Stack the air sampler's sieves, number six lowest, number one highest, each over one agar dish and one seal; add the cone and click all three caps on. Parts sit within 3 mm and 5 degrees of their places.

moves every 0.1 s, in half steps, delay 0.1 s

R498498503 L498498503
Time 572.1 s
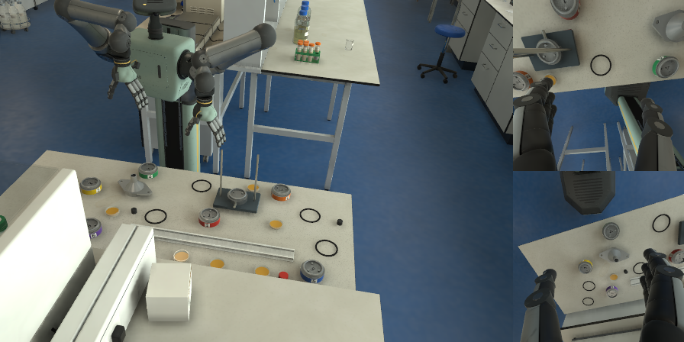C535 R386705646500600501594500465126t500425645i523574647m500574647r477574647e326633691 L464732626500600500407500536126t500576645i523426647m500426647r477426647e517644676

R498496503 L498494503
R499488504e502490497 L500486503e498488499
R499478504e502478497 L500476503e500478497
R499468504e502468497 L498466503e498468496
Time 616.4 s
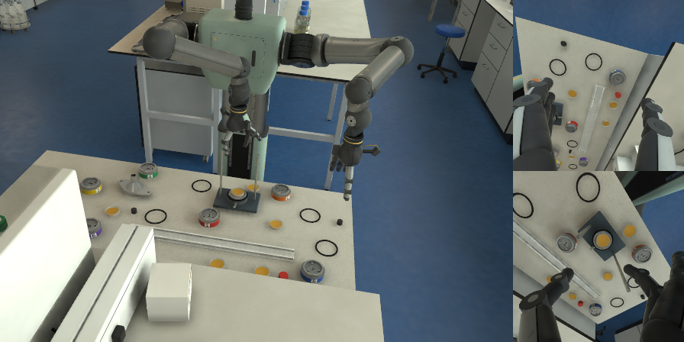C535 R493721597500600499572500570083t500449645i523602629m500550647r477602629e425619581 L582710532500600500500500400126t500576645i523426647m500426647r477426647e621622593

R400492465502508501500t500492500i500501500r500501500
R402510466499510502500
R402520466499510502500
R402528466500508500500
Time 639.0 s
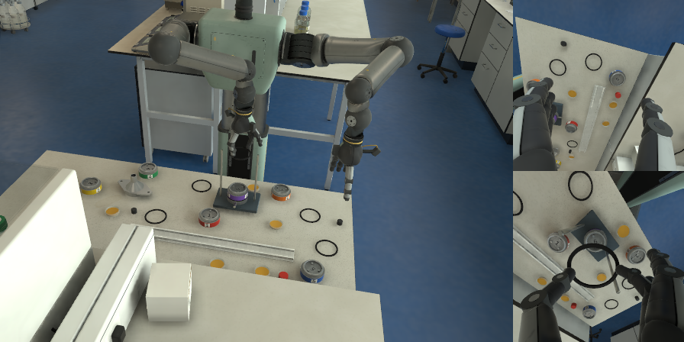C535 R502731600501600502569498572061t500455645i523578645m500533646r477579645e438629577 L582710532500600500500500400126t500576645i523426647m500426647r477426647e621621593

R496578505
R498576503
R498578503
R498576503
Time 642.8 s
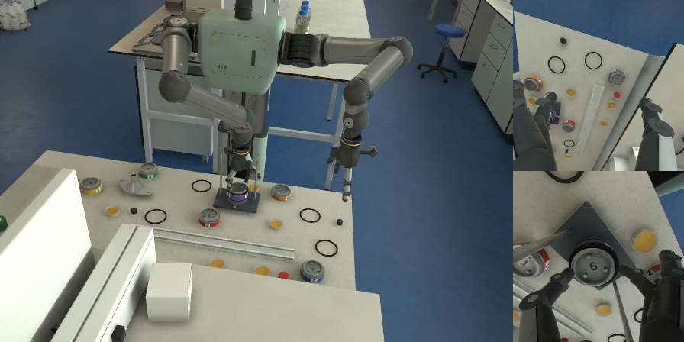C535 R502769601501600501569498572076t500451645i523598633m500545647r477595635e443657577 L579713531500600500508500400122t500571645i523398629m500431647r477398629e619622590

R499452502t500499500m500504500 L458544482498466499500t500490500m500510500
R498426503r500505496 L458544485498464499500t500491500m500511500e465506460
R500406503 L460544486500464500500t500493500m500511500
R500396503t500501500m500499500 L461540487500466500500t500494500m500511500
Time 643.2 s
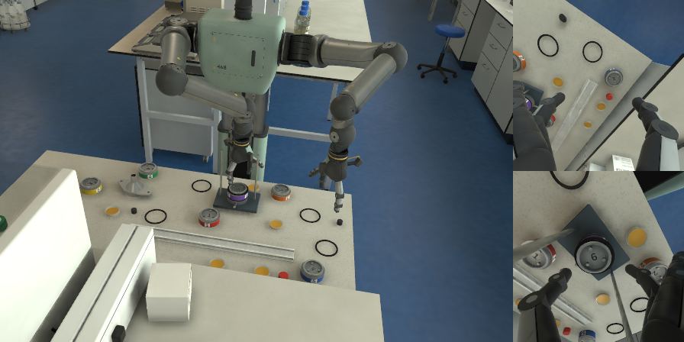C535 R502751601502600501569498572081t500450645i523603629m500549647r477603629e441647576 L569725527500600500537500407095t500559646i523398629m500446647r477398629e612624581

R499392502e484424500 L464540487500466500500t500494499m500511500
R499392502e482422504 L464540487500464500500t500493499m500504500
R497394500e484408510 L464538487498464499500t500492499m500504500
R486398499e480398520 L464536487498466499500t500492500m500503500
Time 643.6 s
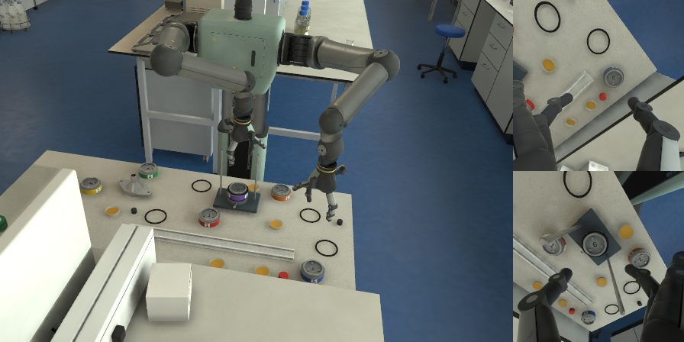C535 R501727601502600501569498572080t500450645i523603629m500548646r477603629e438629577 L562734523501600501560500420080t500552645i523398629m500454647r477398629e605628575

R471410498500498500500e458416521 L464536487499466502500t500500501m500506500
R452428493501494498500e433446521 L463538489499466502500t500490500i500503503m500521497r500503503
R433448485502494501500 L464538487498466499500t500500499i500499500m500501500r500499500
R414468480502492501500 L464536487498464499500t500497499m500495500
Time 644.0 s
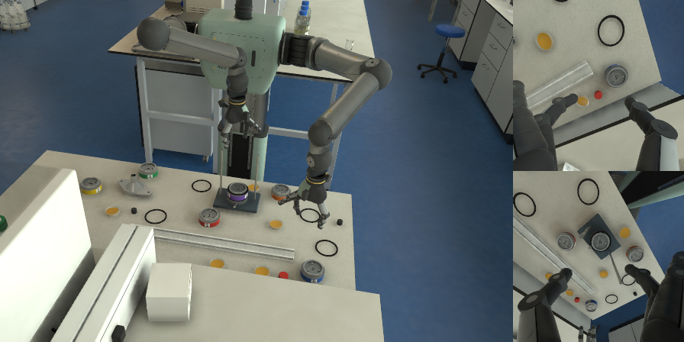C535 R492714599502600501567498575080t500450645i523603629m500548646r477603629e424614582 L555742520500600500577500436063t500547645i523398630m500466646r477398630e598634569

R402482479500492500500 L466536488500464500500t500498500m500491501r500499499
R395492478500492500500 L467538490500466500500t500498500m500495500
R394498480502490501500e393500545 L466536488500466500500
R394500480502490501500 L466536488500466500500r500497498
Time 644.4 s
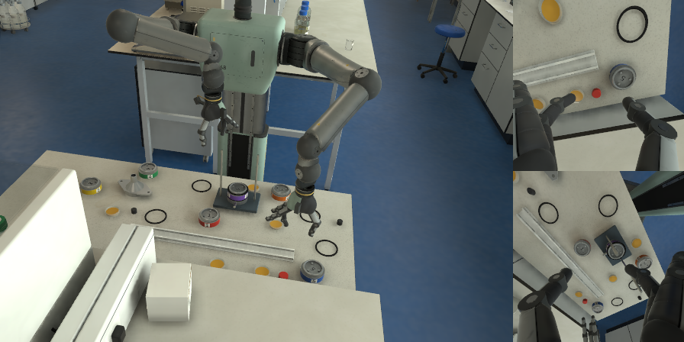C535 R469712593502600502561497579080t500450645i523603629m500548646r477603629e400613591 L548750517500600501591500459071t500546645i523399630m500457647r477400631e591641564

R392500479499490502500 L464538487497464500500
R395500478499490502500 L464538487497466500500r500498498
R395500478499488502500e417506570 L464538487500466500500
R395500478499488502500e431488575 L466540486500466500500
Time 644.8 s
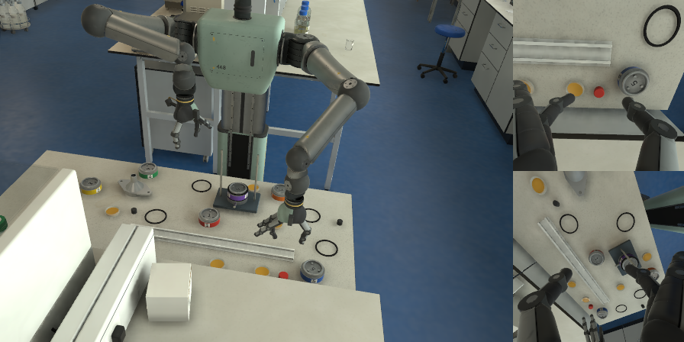C535 R446712588502600502554498584080t500450645i523603629m500548646r477603629e378615605 L540759513500600501599500485072t500546645i523399630m500456647r477397629e583649561

R393498477500490503500e440492573 L466544486498464499500
R393498477502490501500e446508569 L463544486498464499500
R396498477500490500500 L461546485500466500500
R396498477499490502500 L460550483499468502500
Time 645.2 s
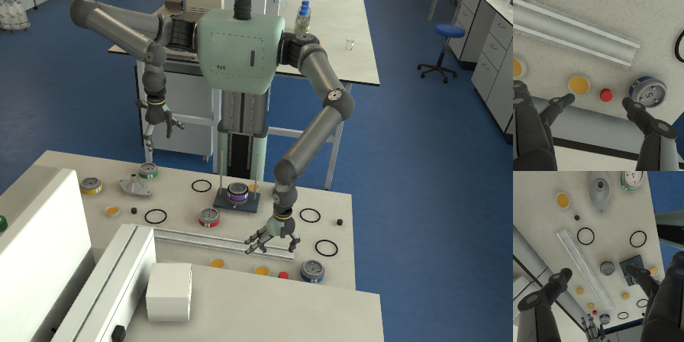C535 R423712582502600502547497588080t500450645i523603629m500548646r477603629e365616622 L531770510500600501599500513072t500546645i523399630m500456647r477397629e571658558

R395500478500490503500 L461552485497470500500
R396500477499490502500 L472546491498482499500
R398498478499490502500e480510538 L482534494
R398498478500490503500 L491518498
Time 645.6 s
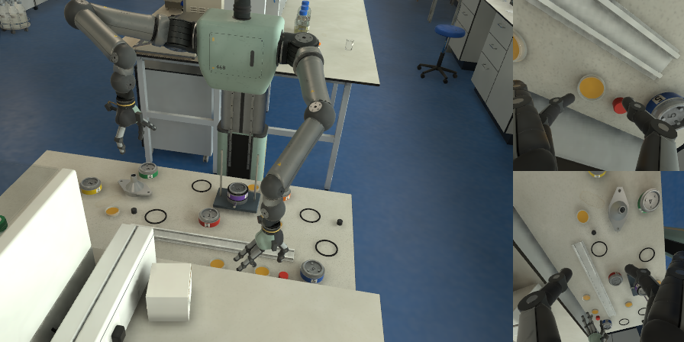C535 R396712576502600502540497592080t500450645i523603629m500548646r477603629e358620634 L524780506501600501596499527072t500546645i523399630m500456647r477397629e559667559

R401498478500490503500
R406502480499492502500
R415506482499494502500
R434512486 L503498502
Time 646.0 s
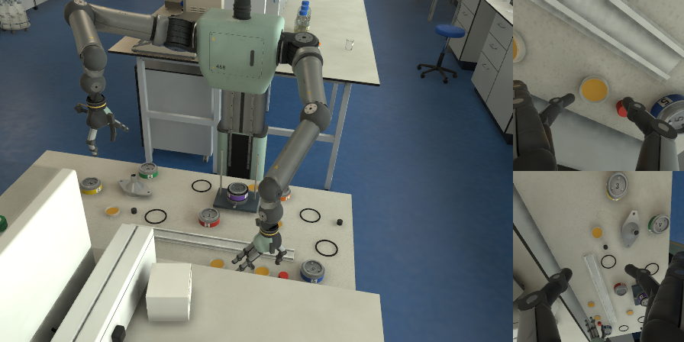C535 R378713572502600502535497594080t500450645i523603629m500548646r477603629e356623638 L524781506500600500596499526072t500546645i523399630m500456647r477397629e558667559

R459514491
R482508496
hold
hold
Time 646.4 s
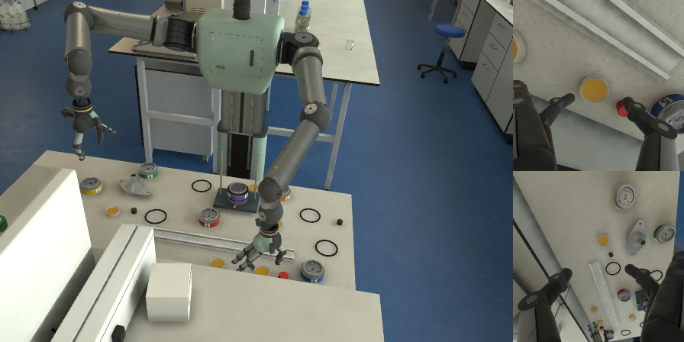C535 R372715570502600502535498594080t500450645i523603629m500548646r477603629e356625638 L524781506500600500596499526072t500546645i523399630m500456647r477397629e558667559

R503496502
hold
R504498501 L503498502
L506500502
R506496502
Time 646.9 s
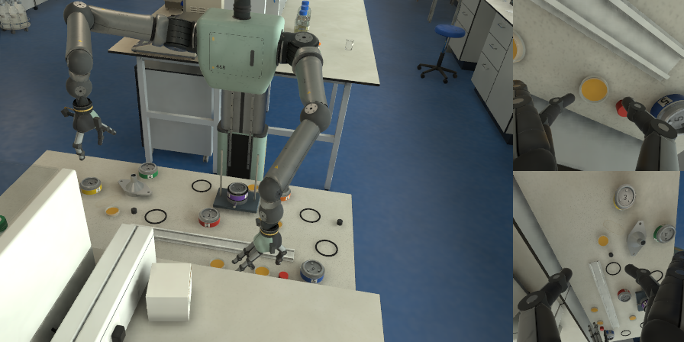C535 R372715570501600502535498594080t500450645i523603629m500548646r477603629e356624638 L524781506501600500596499526072t500546645i523399630m500456647r477397629e558667559

L505498504
hold
R502498501
L500502503
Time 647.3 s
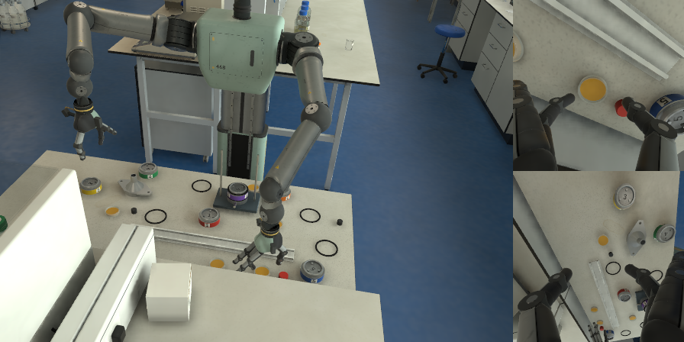C535 R373715570501600502535498594080t500450645i523603629m500548646r477603629e356624638 L525781506500600500596500526072t500546645i523399630m500456647r477397629e559667559

L494510501
R503498502 L488520499499500502500
L491526498
L496526502t500498500m500503500
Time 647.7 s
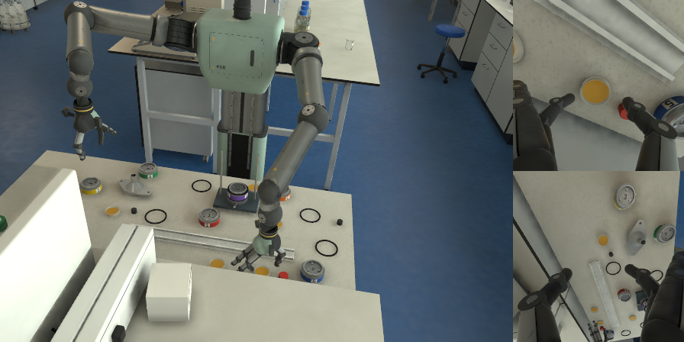C535 R373715570501600502535498594080t500450645i523603629m500548646r477603629e356624638 L523784506500600500596500526072t500546645i523399630m500456647r477397629e554671560

L500520503t500494500m500506500
L502510501t500491500m500509500
Lt500489500m500511500
Lt500488500m500512500
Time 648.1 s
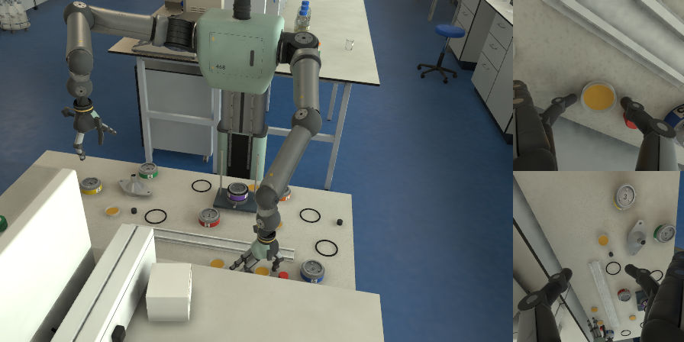C535 R373715570501600502535498594080t500450645i523603629m500548646r477603629e356624638 L522788505500600500596500526060t500540645i523399630m500463647r477397629e552673561

L502498504t500488500m500512500
Lt500499500i500499499m500503500
Lt500496499i500501500m500510498r500503503
Lt500492498i500504503m500516496r500506505
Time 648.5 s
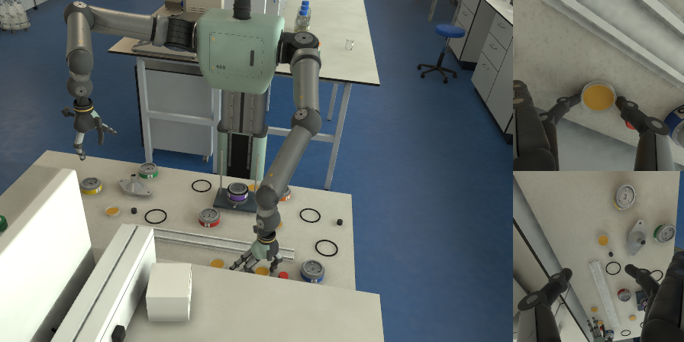C535 R373715570501600502535498594080t500450645i523603629m500548646r477603629e356624638 L522788506500600500596500526051t500535646i523399631m500466647r477397629e552673561

Lt500489497i500506505m500518495r500506505
Lt500487497i500506504m500518495r500506505
L503492505i500504503r500506505
L500470510i500503502r500506505
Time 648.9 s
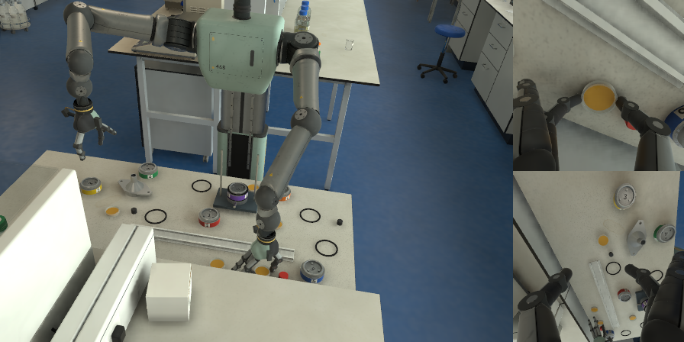C535 R372715570501600502535498594080t500450645i523603629m500548646r477603629e356624638 L522788506500600500596500526049t500535645i523409638m500468647r477404634e552673561

L495446519502504501500r500507505
L487428539502516501500e548442484
Re505490491 L482420555500526500500e552434485
L478418564500532500500i500499499r500502501
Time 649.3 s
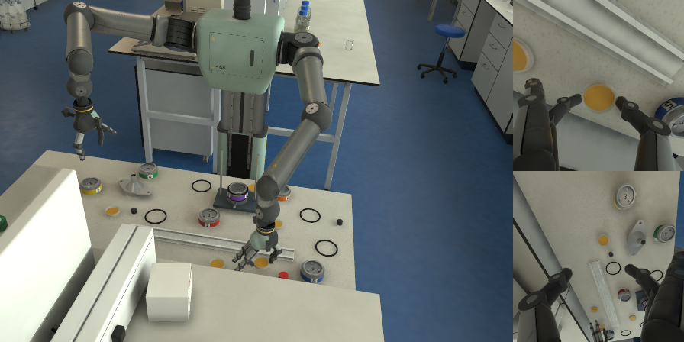C535 R373715570501600502535498594080t500450645i523603629m500548646r477603629e356624638 L520776511500600500598500518049t500535645i523413641m500468647r477411640e564661558

L474418571503536500500
L473424570503536500500r500503501
L472426567502536501500r500504502
L475428567500538500500r500504502
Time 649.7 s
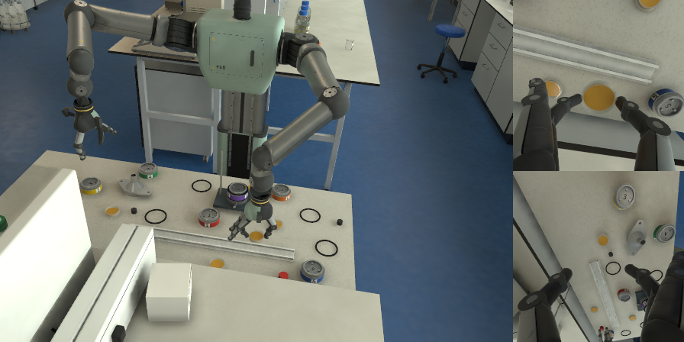C535 R373715570501600502535498594080t500450645i523603629m500548646r477603629e356623638 L514759526500600500600500492049t500535645i523416643m500468647r477414641e572650558

Re501500496 L475430567501538498500r500505503e503452500
L476432565503536500500e496450499
L476430565503538500500e497458500
L475432564502538501500e492454501
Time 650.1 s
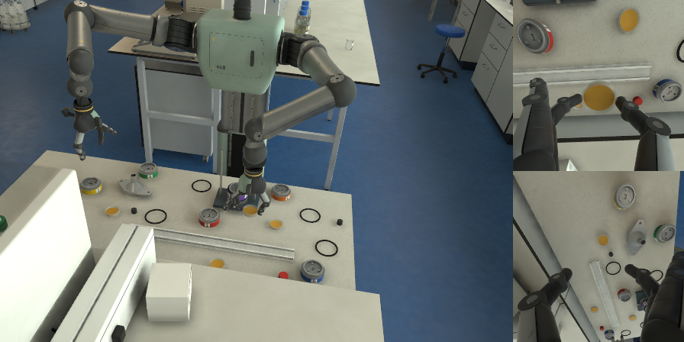C535 R373715570501600502535498594080t500450645i523603629m500548646r477603629e356624638 L509744541500600500593500464049t500535645i523416643m500468647r477419644e574639558

L473432563502536501500e483434502
L474438569500536500500e478438503
L472442575500538500500
L470448580503536500500e463450504
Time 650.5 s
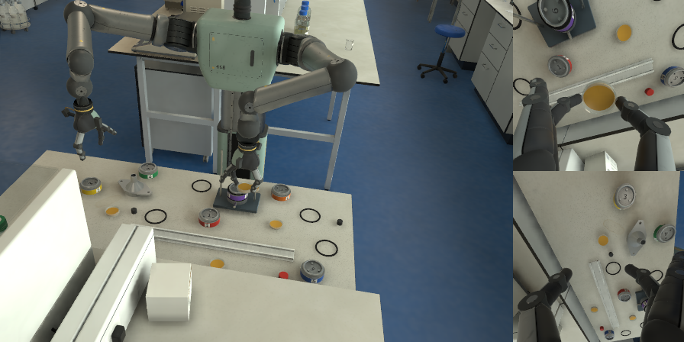C535 R372715570501600502535498594080t500450645i523603629m500548646r477603629e356623638 L502728557500600499577500436049t500535645i523416643m500468647r477420645e570627559

L466456588503536500500e452444506
L466468595500536500500e446462504
L463480598500536500500e442482500
L464490594502532501500e437492499
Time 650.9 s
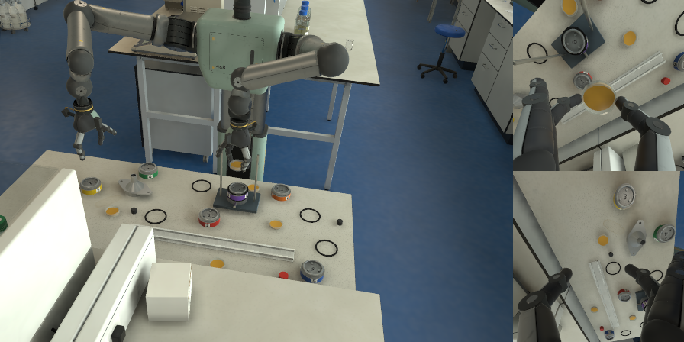C535 R372715570501600502535498594080t500450645i523603629m500548646r477603629e356623638 L495721575500600500559499419049t500535645i523416643m500468647r477420645e558618559

L468496582502524501500e439496500
L476498565502516501500
L487500546500508500500
L495500522
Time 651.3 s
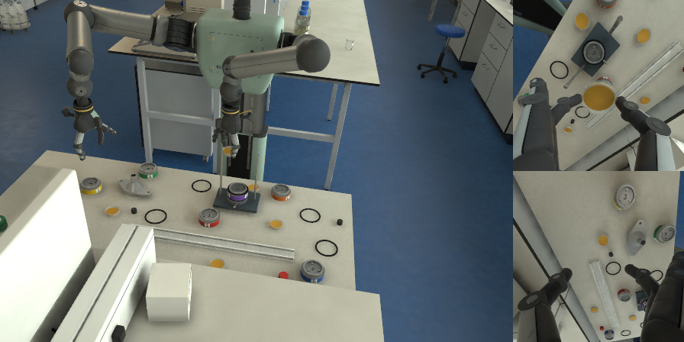C535 R372715570501600502535498594080t500450645i523603629m500548646r477603629e356623638 L489720591500600500545500411049t500535645i523416643m500468647r477420645e547617560

hold
L503498500502500501500
hold
hold
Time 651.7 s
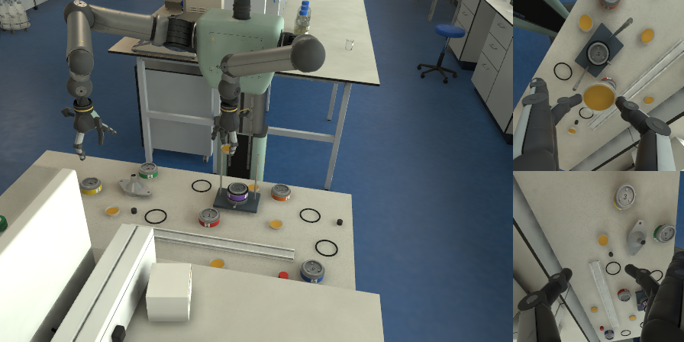C535 R373715570501600502535498594080t500450645i523603629m500548646r477603629e356623638 L488721593500600500544500410049t500535645i523416643m500468647r477420645e547617560

B499502500
B492509500
B483519500
B478526500
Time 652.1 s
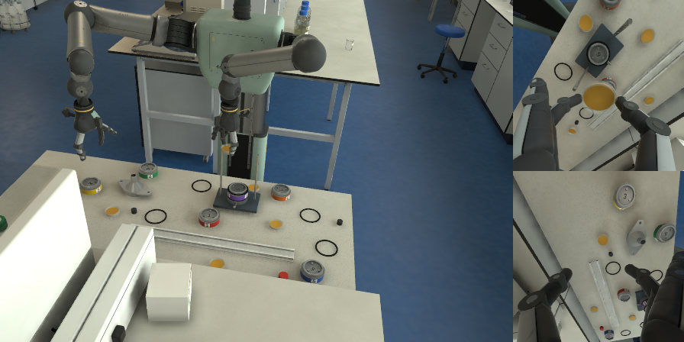C535 R374716571502600502535497594080t500450645i523603629m500548646r477603629e361623641 L490721594500600501544500410049t500535645i523416643m500468647r477420645e551617562

B480524500
B488514500
hold
hold
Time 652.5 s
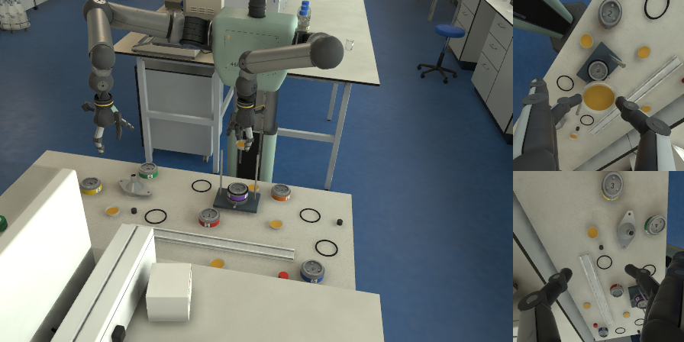C535 R388713578500600501535499594080t500450645i523603629m500548646r477603629e369623644 L503720601499600500544500410049t500535645i523416643m500468647r477420645e559617567

hold
hold
hold
hold
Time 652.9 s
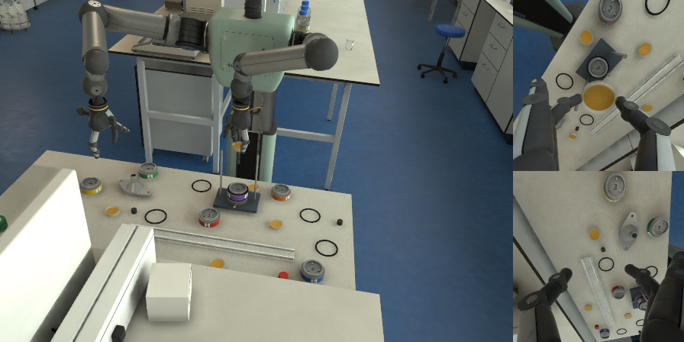C535 R383716576502600502535497594080t500450645i523603629m500548646r477603629e368623645 L499721599501600501544500410049t500535645i523416643m500468647r477420645e558617567

hold
hold
hold
L497522500
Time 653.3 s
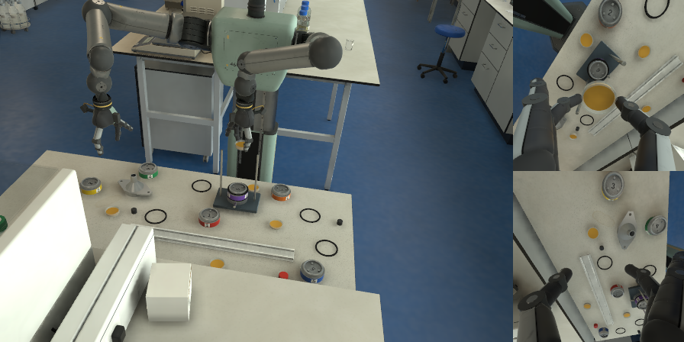C535 R385715577501600502535498594080t500450645i523603629m500548646r477603629e368623645 L501720600500600500544500410049t500535645i523416643m500468647r477420645e558617567

R503496502 L502546501
L505570504
L503586502498500499500
L502598501
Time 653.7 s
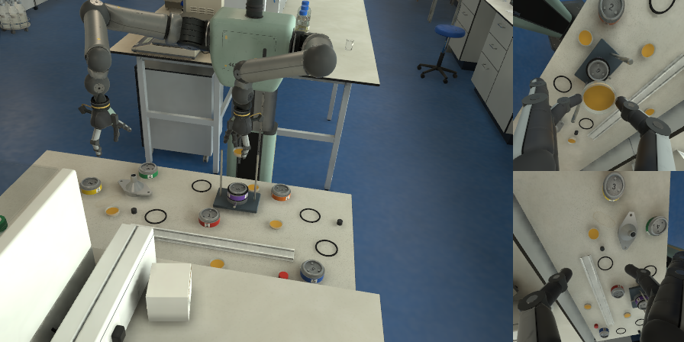C535 R385715577501600502535498594080t500450645i523603629m500548646r477603629e368623645 L500733600500600501544500410049t500535645i523416643m500468647r477420645e554629564

L499600502e474570495
L499594502
L500582503
L503560502
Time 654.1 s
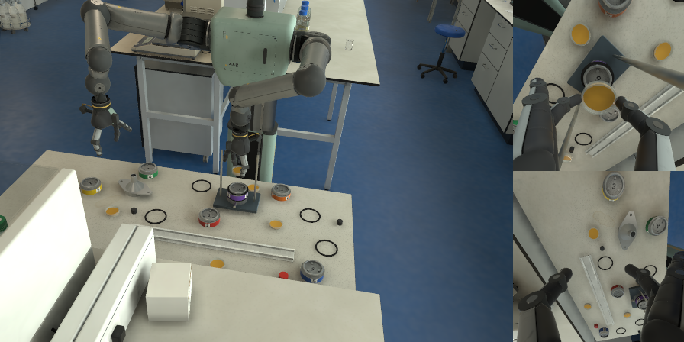C535 R384715577501600502535498594080t500450645i523603629m500548646r477603629e368623645 L499754599501600500544500410049t500535645i523416643m500468647r477420645e549644564

L504540501
L503520502
hold
L502498501
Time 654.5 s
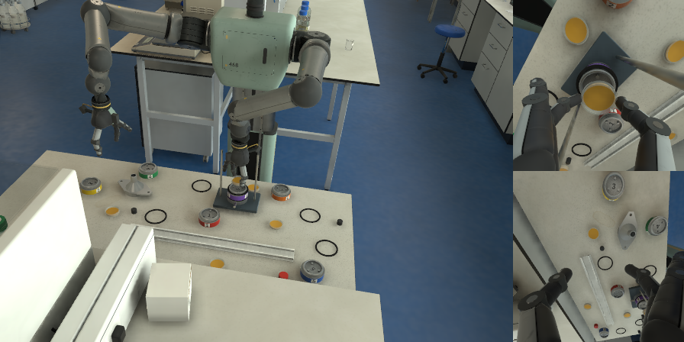C535 R385715577501600502535498594080t500450645i523603629m500548646r477603629e368623645 L499762600501600500545500410049t500535645i523416643m500468647r477420645e549648564

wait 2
R503498502
L502504504
L501512506
L501520506
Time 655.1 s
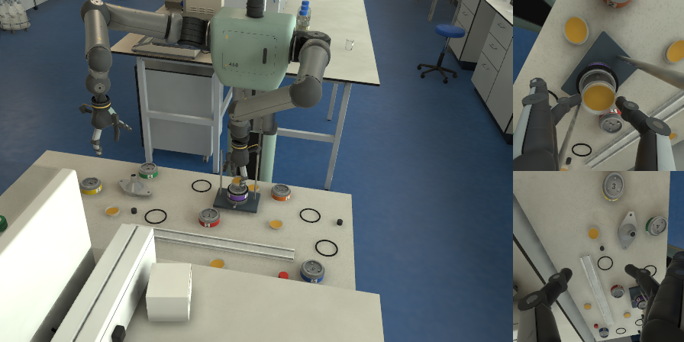C535 R385715577501600502535498594080t500450645i523603629m500548646r477603629e368623645 L499762600500600500544500410049t500535645i523416643m500468647r477420645e548649564

L502524504
L503524502
L503520500
L502512501
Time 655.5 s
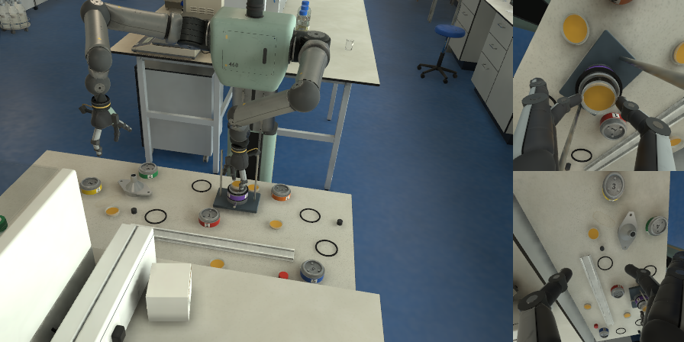C535 R385715577501600502535498594080t500450645i523603629m500548646r477603629e368623645 L499767600501600500544500410049t500535645i523416643m500468647r477420645e548653565

L503504502
hold
hold
L503502502t500494499i500497499m500509498
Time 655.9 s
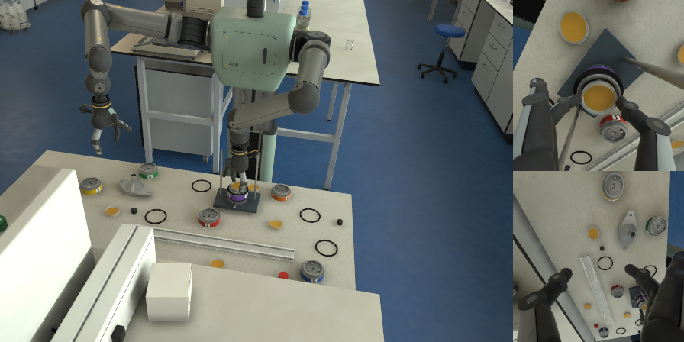C535 R385715577501600502535498594080t500450645i523603629m500548646r477603629e368623645 L499768600500600500544500410049t500535645i523416643m500468646r477420645e548654565

Lt500499500i500499500m500500501
Lt500501500m500499500
L503498502i500502501
L502478501t500501500m500499500
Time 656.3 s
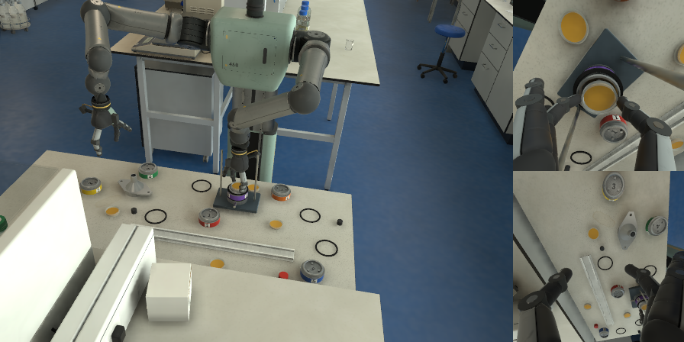C535 R385715577501600502535498594080t500450645i523603629m500548646r477603629e368623645 L499768600500600501545500410053t500537645i523416643m500466646r477420645e548654565

L502452501i500501501m500498500r500499499e497460498
L502426501t500505500i500495497m500494500r500495497
L503410500t500507500i500488492m500492501r500487492
L511402489t500505500i500487491m500494501r500486492
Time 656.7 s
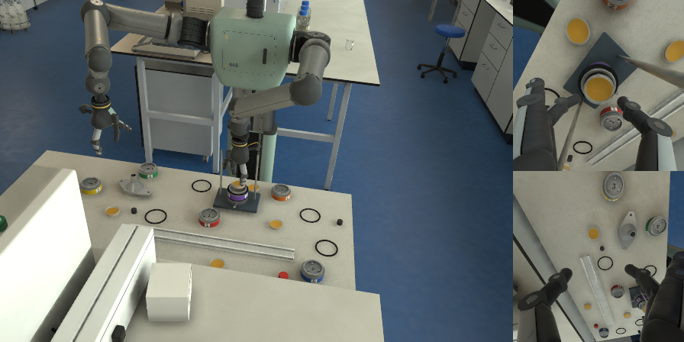C535 R384715577501600502535498594080t500450645i523603629m500548646r477603629e368623645 L499754600500600500544500410061t500540645i523412641m500462646r477415642e550643564

L523406475500502500500i500489491m500497500r500487491
L534414460500506500500r500490492e566426501
L543422445500508500500t500502500i500496497m500498500r500492494e576430507
L551434436500508500500t500505500i500494494m500495500e585442511
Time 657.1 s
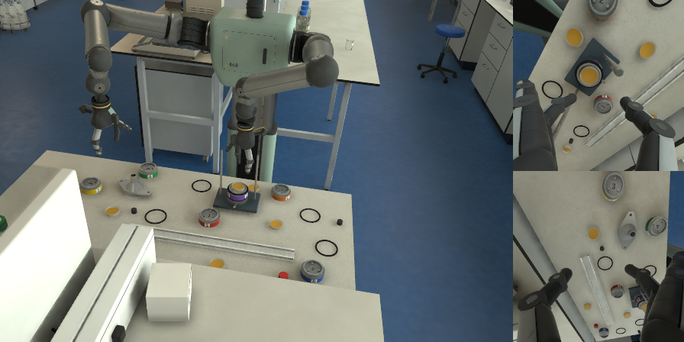C535 R385715577501600502535498594080t500450645i523603629m500548646r477603629e368623645 L506735591500600500541500409066t500543645i523404635m500459647r477401632e564627564

L556444429500508500500t500508500i500492493m500492500
L557454428500510500500t500511500m500490500r500499499
L559458425500510500500t500512500i500496496m500489500r500499499
L561464423500510500500t500512500i500496497m500489500
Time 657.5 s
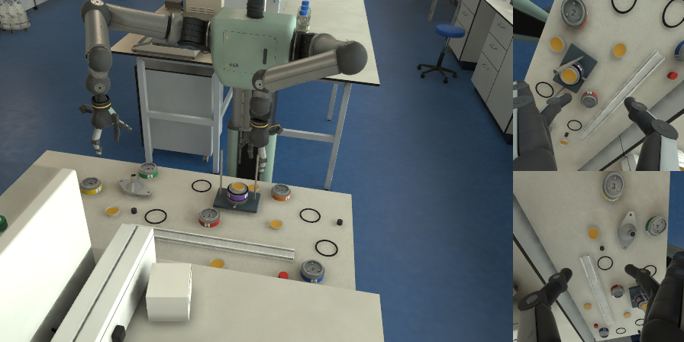C535 R385715577501600502535498594080t500450645i523603629m500548646r477603629e368623645 L518724575500600500534500406086t500553645i523400631m500448647r477398630e583618568

L563470420500510500500
L563478420500510500500i500497497e550486521
L566486417500510500500i500499499
L564500418498510499500
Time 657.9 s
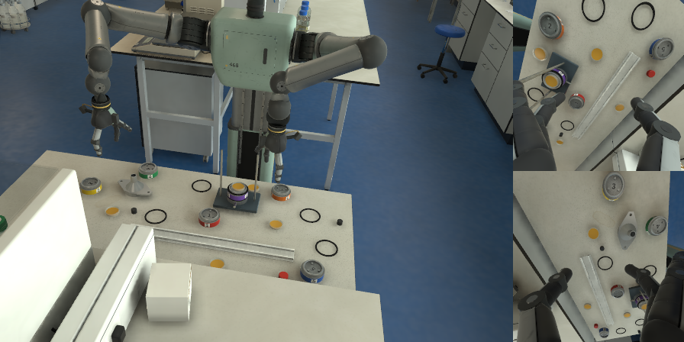C535 R385715577501600502535498594080t500450645i523603629m500548646r477603629e368623645 L531719556499600500527501404101t500560645i523397629m500441647r477398629e596616573

L565516421498512499500
L559534425498512499500
L556550429499510502500
L552566437499510502500e507556488
